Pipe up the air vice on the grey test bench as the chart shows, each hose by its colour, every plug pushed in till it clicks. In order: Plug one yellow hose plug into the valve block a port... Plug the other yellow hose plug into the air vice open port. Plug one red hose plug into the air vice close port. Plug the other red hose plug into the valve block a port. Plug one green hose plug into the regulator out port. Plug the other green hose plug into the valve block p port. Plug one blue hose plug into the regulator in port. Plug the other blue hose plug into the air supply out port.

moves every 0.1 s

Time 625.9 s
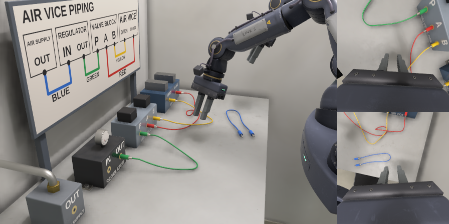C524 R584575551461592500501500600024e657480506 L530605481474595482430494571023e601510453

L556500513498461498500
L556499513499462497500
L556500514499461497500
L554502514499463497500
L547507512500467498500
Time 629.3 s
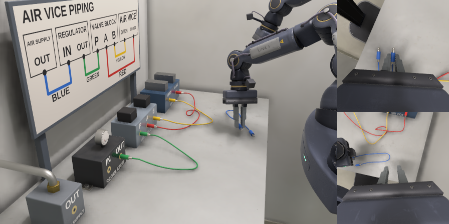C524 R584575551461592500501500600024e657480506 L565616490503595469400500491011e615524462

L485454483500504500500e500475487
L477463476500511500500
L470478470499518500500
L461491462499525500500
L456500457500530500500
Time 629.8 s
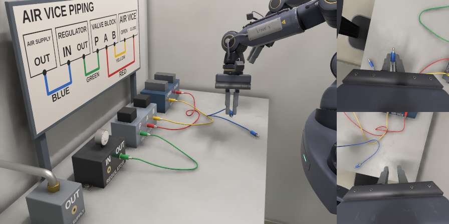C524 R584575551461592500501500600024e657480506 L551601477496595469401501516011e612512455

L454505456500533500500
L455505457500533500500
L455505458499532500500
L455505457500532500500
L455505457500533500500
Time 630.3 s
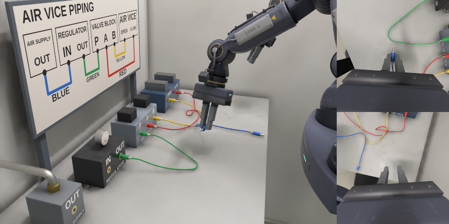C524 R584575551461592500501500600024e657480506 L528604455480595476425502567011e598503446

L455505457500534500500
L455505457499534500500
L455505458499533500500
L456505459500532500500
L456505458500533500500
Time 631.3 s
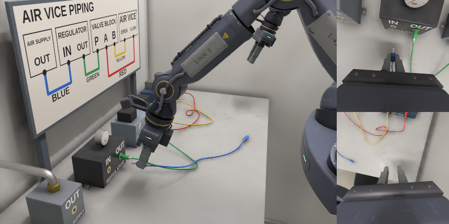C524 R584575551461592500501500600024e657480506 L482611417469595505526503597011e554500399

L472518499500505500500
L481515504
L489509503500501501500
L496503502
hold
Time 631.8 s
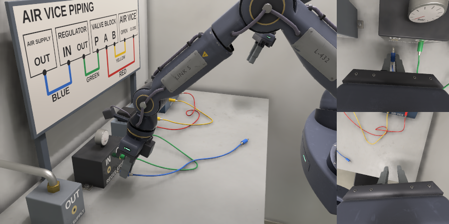C524 R584575551461592500501500600024e657480506 L473618417469595507531503595011e547509398

hold
L501500499
L500500499
L495499501
L491499503
L490499503
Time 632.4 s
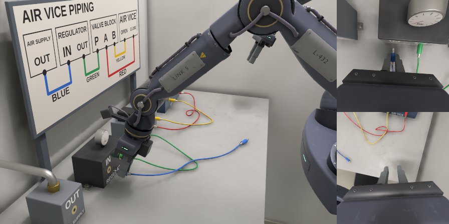C524 R584575551461592500501500600024e657480506 L471618418469595506531504595011e546510398

L491499502
L491499502
L491499503
L491498503
L488498503
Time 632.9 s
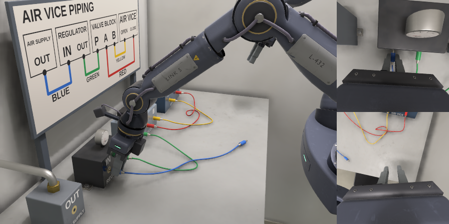C524 R584575551461592500501500600024e657480506 L467618419470595506531503595011e544513399

L487498503501500502500
L487498503
hold
L492498501
L497499500
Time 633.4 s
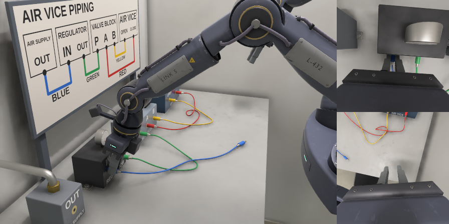C524 R584575551461592500501500600024e657480506 L465618420471595506531503595011e542515399

L502499498500499502500
L503499498
L503499498500500500500
hold
hold
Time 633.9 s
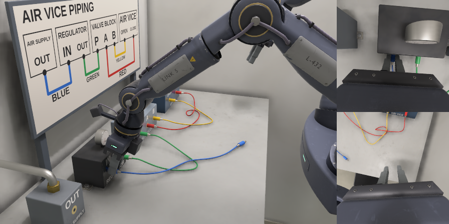C524 R584575551461592500501500600024e657480506 L465618420469595507530503595011e543514399

L502499499500500500513
hold
hold
hold
L501499499
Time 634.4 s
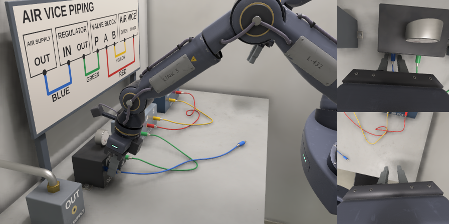C524 R584575551461592500501500600024e657480506 L465618420469595506530503595024e543514399

hold
hold
L503494499
L507488498
L514479498500502500500
L521474501500506500500
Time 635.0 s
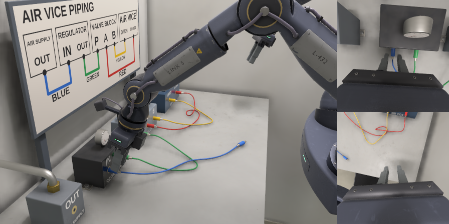C524 R584575551461592500501500600024e657480506 L469612419469595507532503595024e546510398

L531475509500513500500
L541481518500521500500
L549490526501529499500
L553496531501534499500
L556499534501537500500
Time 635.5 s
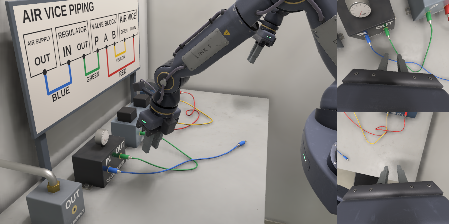C524 R584575551461592500501500600024e657480506 L492606431476595521571503570024e555498390

L556499534501537500500
L557499534501537499500
L558499533500537499500
L559499534500538499500
L559498534501538499500
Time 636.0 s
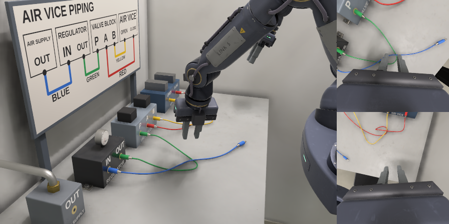C524 R584575551461592500501500600024e657480506 L521605449494595531599502511024e558495385

L560499534501539499500
L559499532501538499500
L558499531500537499500e495505516
L558499530500536499500e494506521
L554503528500534499500e492509524
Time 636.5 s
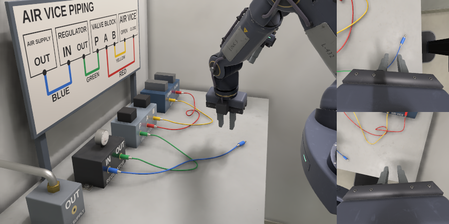C524 R584575551461592500501500600024e657480506 L551605465516595528585501448024e556497391

L546508524500530499500e490513525
L533516517500522499500e490515524
L521521510500513499500
L509519504501506499500
L503514501501502500500
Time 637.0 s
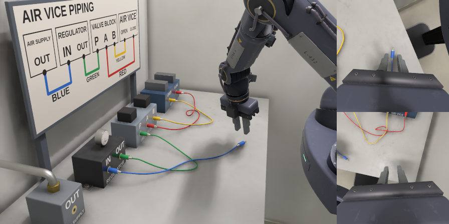C524 R584575551461592500501500600024e657480506 L563614472525594522567500425024e551504402

L500507499
hold
hold
hold
L501507498
L501516498
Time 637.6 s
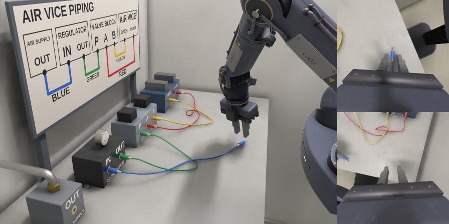C524 R584575551461592500501500600024e657480506 L563617472524594522567500426024e550506403

L501520499
L500519499500501500500
L500516499
L500512498
L500507499
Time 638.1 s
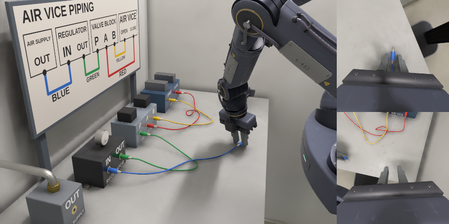C524 R584575551461592500501500600024e657480506 L563626471525594522566500425024e547511407

L501504499500500500476
hold
hold
hold
hold
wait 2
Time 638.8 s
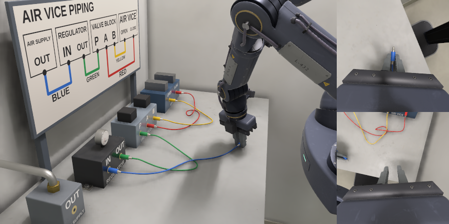C524 R584575551461592500501500600024e657480506 L563626471525594521566500425011e547512407

hold
L500495499
L499488498
L496476494
L492465490
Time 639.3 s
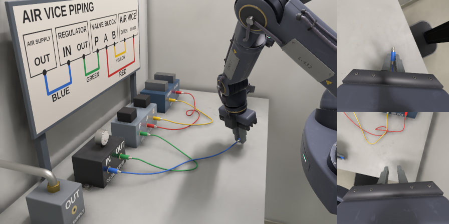C524 R584575551461592500501500600024e657480506 L562620470525594522566500425011e548509405

L486457485500497500500
L482456481500493500500
L475460475501486500500
L468464470501478501500
L462470466501472501500
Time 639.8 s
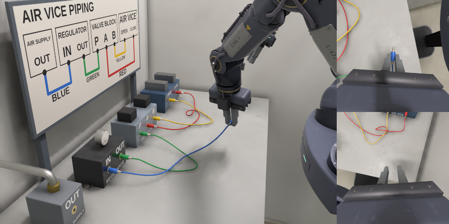C524 R584575551461592500501500600024e657480506 L549599459518594528582502443011e557497385

L459472464500468501500
L457472462500467502500
L459473463500468502500
L459474463500468502500
L458473462500467502500
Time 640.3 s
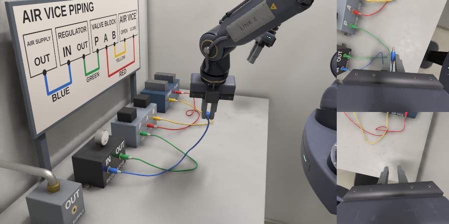C524 R584575551461592500501500600024e657480506 L527585440497594533600504498011e570488371

L458473461500466502500
L458473460499466502500
L460478460499469502500
L461485460499471502500
L463499460499474502500
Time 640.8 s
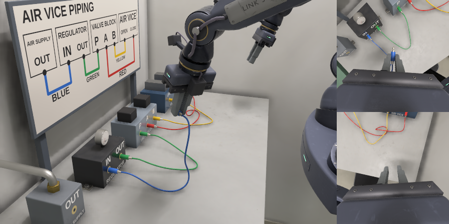C524 R584575551461592500501500600024e657480506 L505575419477594524585507552011e578484368

L466513460498477502500
L468525460498480502500
L470531460498482502500
L471533460498483502500
L472533461499483502500
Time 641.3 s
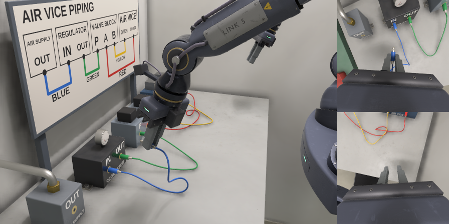C524 R584575551461592500501500600024e657480506 L489589399468594512562511577011e570489370

L471534459499482502500
L471534459498483501500
L471533461498484501500
L471533463498484501500
L472530472499487502500
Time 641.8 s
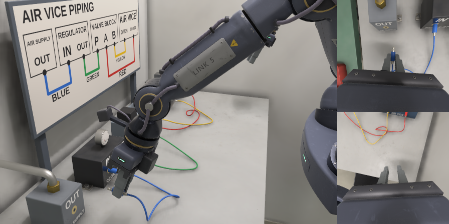C524 R584575551461592500501500600024e657480506 L474606379465594500537514592011e555499372

L472528481499490501500
L473524493499494501500
L476521501
L483514505
L490508504
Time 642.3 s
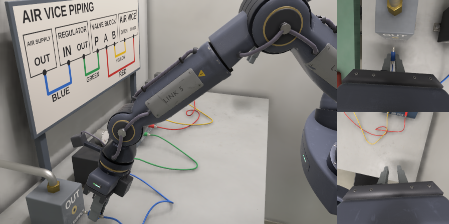C524 R584575551461592500501500600024e657480506 L461617377465594496530515594011e543513375

L496503502
hold
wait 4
L501498501
hold
hold
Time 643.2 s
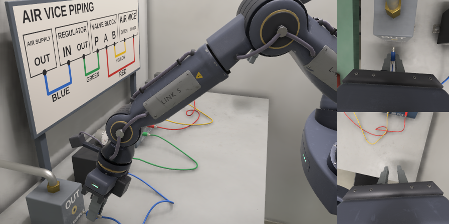C524 R584575551461592500501500600024e657480506 L461618378465593496530515594011e542514376

hold
L496499501
L491499502
L489499503
L490499503
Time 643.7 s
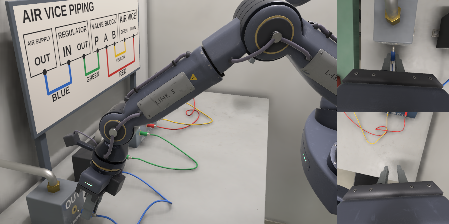C524 R584575551461592500501500600024e657480506 L457618379465594496530515594011e541516376

L492499503
L492499503
L491499503
L488498503
L488498503500500502500
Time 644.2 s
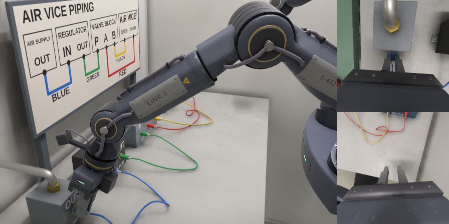C524 R584575551461592500501500600024e657480506 L454618380466594496530515594011e539519377

L487498503
hold
L492498501501500503500
L497499500501500503500
L501499499500500502500
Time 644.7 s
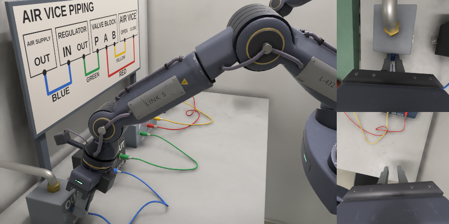C524 R584575551461592500501500600024e657480506 L453618381466594496530515594011e538520378

L502499499500500501500
L502499499
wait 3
L502499499500500500513
hold
hold
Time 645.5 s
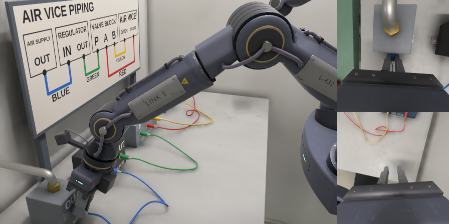C524 R584575551461592500501500600024e657480506 L453618381465594496530515594011e539519378

hold
hold
hold
hold
hold
L503493499
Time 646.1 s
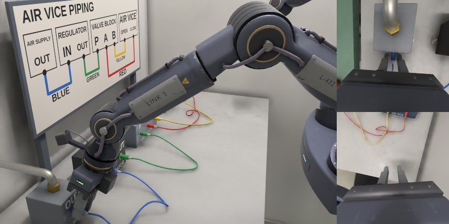C524 R584575551461592500501500600024e657480506 L453618380465594496530515594024e539519378

L507486498
L514475496
L521466493501500500510
L530460491
L538458489502501499522
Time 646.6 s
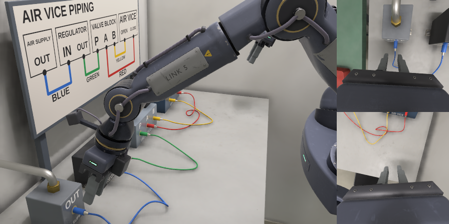C524 R584575551461592500501500600024e657480506 L463603377465594497530514594034e548507374

L545457487503501499500
L548457485503501498516
L548460486503501498500
L543465488503501498503
L531475491502501499500
